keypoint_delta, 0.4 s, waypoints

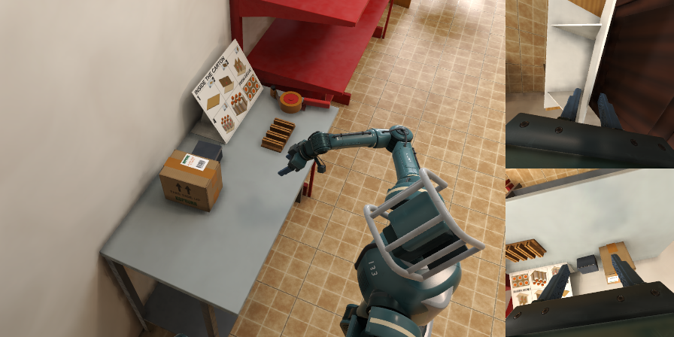R 109 1336 1096, -53 82 22, -39 0 -92, 77. L -247 1370 276, -20 87 -45, -36 -50 -79, 32. Base. Camera 2432, -1 78 63, 100 1 0

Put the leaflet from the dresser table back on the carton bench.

R500500500 L492533483500500501500500501 B500500500
